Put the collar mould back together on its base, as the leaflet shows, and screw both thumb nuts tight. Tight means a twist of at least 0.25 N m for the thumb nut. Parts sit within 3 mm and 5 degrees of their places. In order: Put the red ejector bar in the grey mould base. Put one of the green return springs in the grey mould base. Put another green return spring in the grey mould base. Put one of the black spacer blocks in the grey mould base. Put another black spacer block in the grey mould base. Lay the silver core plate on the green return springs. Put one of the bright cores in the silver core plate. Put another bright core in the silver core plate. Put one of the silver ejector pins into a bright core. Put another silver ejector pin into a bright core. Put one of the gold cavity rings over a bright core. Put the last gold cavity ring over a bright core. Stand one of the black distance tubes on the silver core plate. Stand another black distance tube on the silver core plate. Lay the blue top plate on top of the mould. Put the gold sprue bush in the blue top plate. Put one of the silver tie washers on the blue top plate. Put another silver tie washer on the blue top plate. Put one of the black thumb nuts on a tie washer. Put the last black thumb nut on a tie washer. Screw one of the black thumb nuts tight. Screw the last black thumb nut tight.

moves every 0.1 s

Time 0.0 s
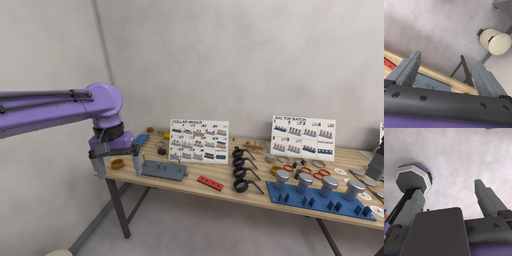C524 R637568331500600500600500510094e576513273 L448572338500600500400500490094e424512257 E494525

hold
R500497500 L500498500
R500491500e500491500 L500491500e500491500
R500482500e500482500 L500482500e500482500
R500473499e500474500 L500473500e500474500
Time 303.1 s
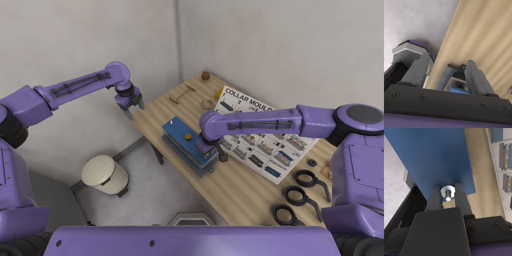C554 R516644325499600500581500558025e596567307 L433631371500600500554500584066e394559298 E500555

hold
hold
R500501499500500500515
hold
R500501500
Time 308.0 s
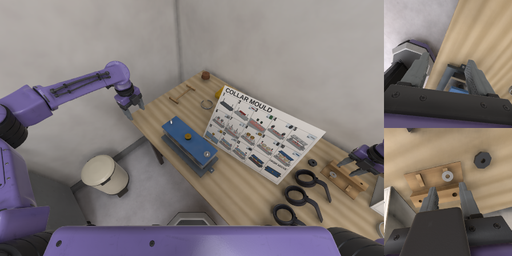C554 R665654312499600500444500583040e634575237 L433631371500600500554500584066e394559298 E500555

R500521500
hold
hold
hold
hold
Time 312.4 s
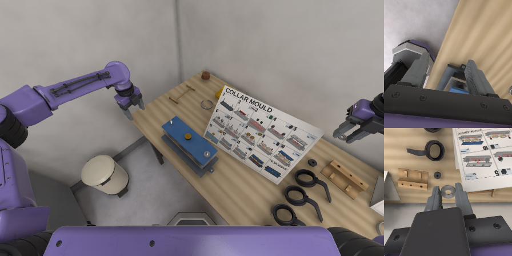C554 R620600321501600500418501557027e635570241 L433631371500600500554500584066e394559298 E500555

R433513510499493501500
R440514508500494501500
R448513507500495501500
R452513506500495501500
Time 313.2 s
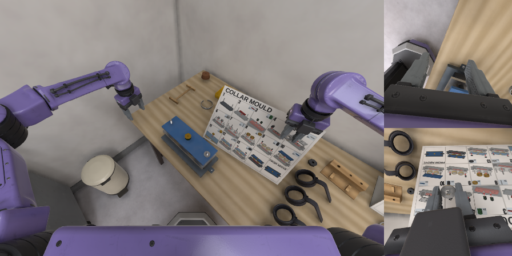C554 R582610325501600500411501546027e633564257 L433631371500600500554500584066e394559298 E500555

R432521505500493501500
R432522504500493501500
R432523503500493501500e478493551
R432524502500493501500e474496552
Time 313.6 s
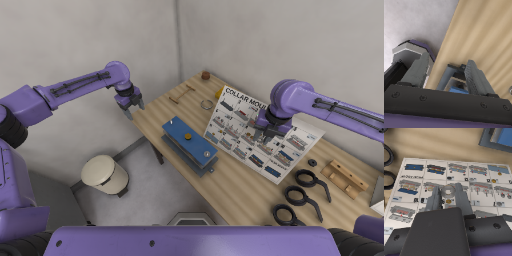C554 R560617327501600499408501538027e627560273 L433631371500600500554500584066e394559298 E500555

R432524502501493501500e468500553
R435525502501493501500
R439526502501494501500
R451526501500495501500
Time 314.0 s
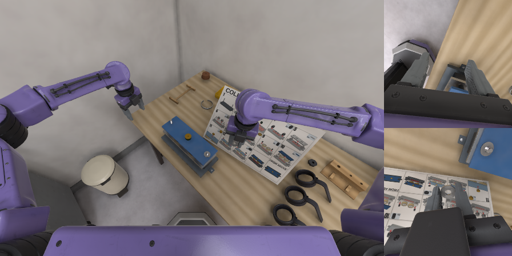C554 R539626327501600500405501531027e616559290 L433631371500600500554500584066e394559298 E500555

R464523501500496501500
R480516500
R491508500
hold
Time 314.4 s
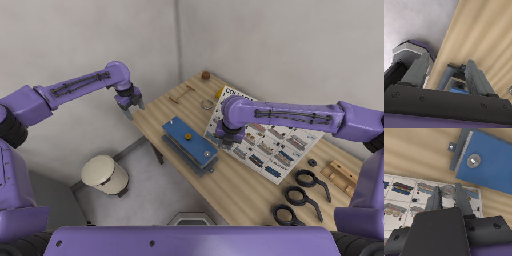C554 R532630327500600500404500529027e609561297 L433631371500600500554500584066e394559298 E500555

hold
hold
hold
B504500503
R500500500 B516500514
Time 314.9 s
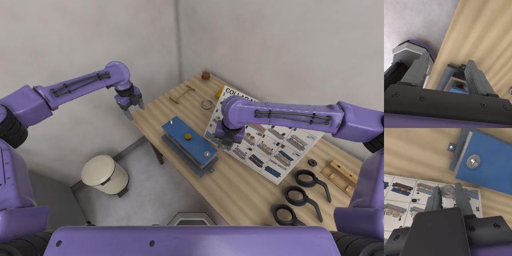C554 R532631327500600500404500529027e609561298 L433631371500600500554500584066e394559299 E500555

B532501528
R498502504 B547502543
L497505506 B555503550
B558503551
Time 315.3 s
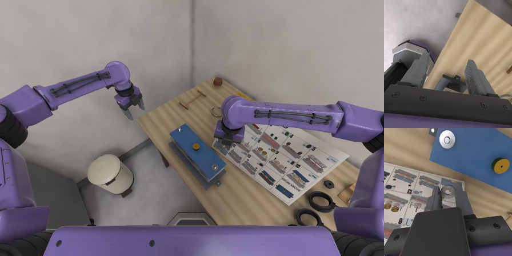C554 R532631327500600500404500529027e609561298 L433631371500600500554500584066e393559298 E500555

B553502546
B543502537
B527501524
hold
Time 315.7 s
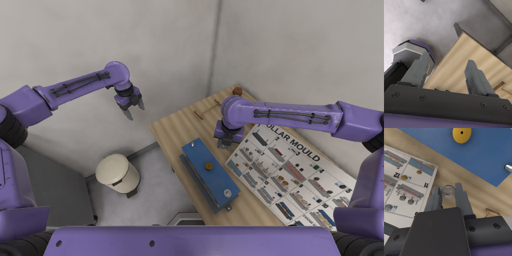C554 R532631327500600499404500529027e609561298 L433631370500600499554500584066e394559297 E500555

R502498496 L502497497
hold
hold
hold
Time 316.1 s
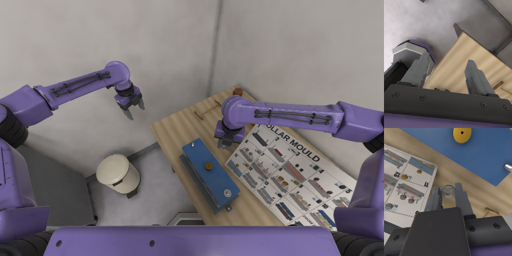C554 R532630328500600500404500529027e609561298 L433630371500600500554500584066e394559299 E500555

L499502502
hold
hold
hold
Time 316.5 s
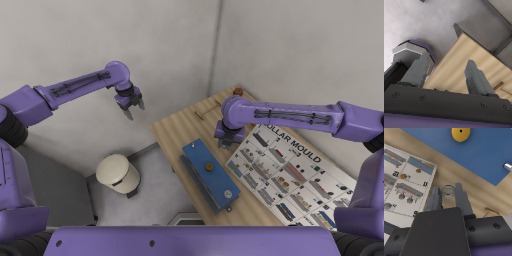C554 R532631327500600500404500529027e609561297 L433631371500600500554500584066e394559298 E500555

hold
hold
R490500503
R480499505
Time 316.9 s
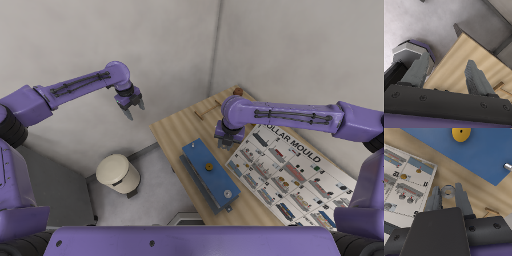C554 R532631327500600500404500529027e609561297 L433631371500600500554500584066e394559298 E500555

R466499508
R456499511e462499526
R448501514e454501528
R444503515e449504527
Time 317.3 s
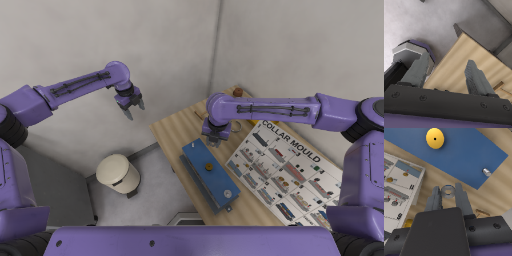C554 R519631331501600499404501529027e597560306 L433631371500600500554500584066e394559298 E500555

R446507514e450505523
R453511512e455508518
R466515508
R480517505
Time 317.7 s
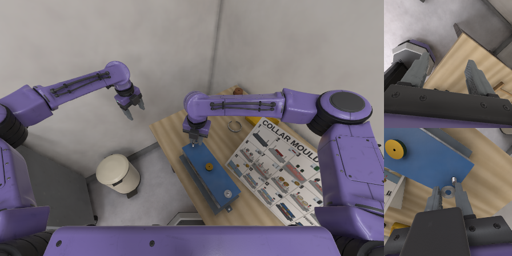C554 R503634335501600499404501528027e582562312 L433631371500600500554500584066e394559298 E500555

R491513502
hold
hold
hold
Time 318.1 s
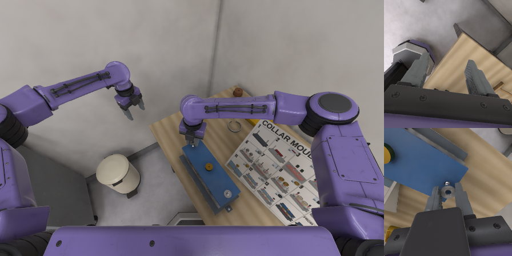C554 R500637335500600500404500529027e579564313 L433631371500600500554500584066e394559298 E500555

R500500500
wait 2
R502501500
R502503500
R501505499
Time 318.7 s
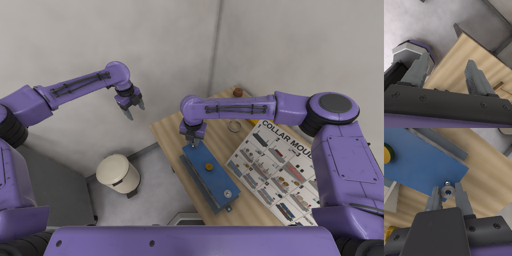C554 R501637335500600500404500529027e580564313 L433631371500600500554500584066e394559298 E500555

R500506500
R500506500
R500506500
R500507500
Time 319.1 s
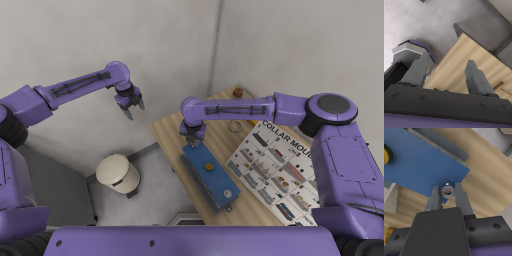C554 R501639335500600500404500529027e579565313 L433631371500600500554500584066e394559298 E500555

R500508500
R500507500
R501506500
R501506500
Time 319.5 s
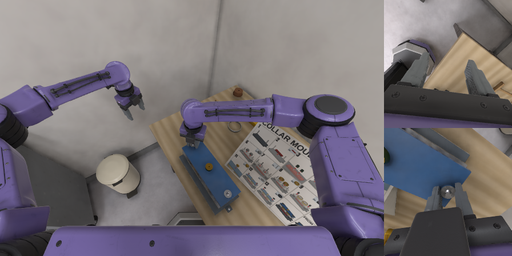C554 R501642335500600500404500529027e579566313 L433631371500600500554500584066e394559298 E500555

R500506500
R500506500
R500505500
hold
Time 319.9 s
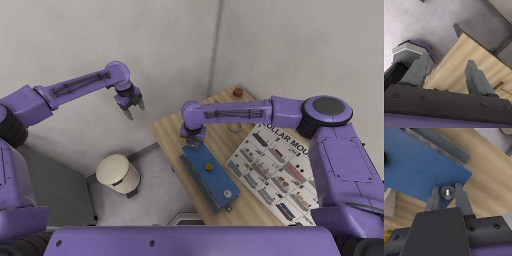C554 R501644335500600500404500529027e579567313 L433631371500600500554500584066e394559298 E500555

hold
R500501500
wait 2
R500501500500500500514
R500501500500500500513
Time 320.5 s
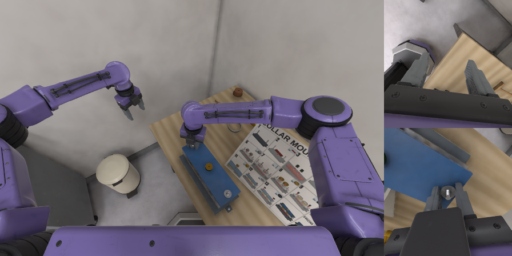C554 R501644335500600500404500529041e579567313 L433631371500600500554500584066e394559299 E500555

hold
hold
R500497500e501502500
R500489500e503497499
R501478500500501500500e503491499
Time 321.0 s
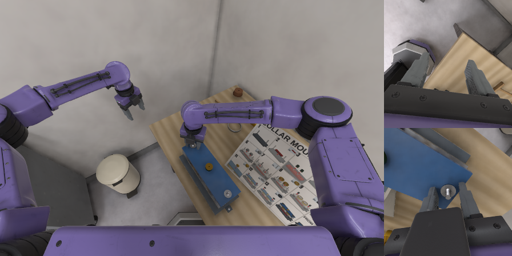C554 R501643335500600500404500529040e579567313 L433631371500600500554500584066e394559298 E500555

R502468500500502500500e505482498
R507458501500504500500e509476496
R515449504500506500500e515471493
R526445507500507500500e524468488
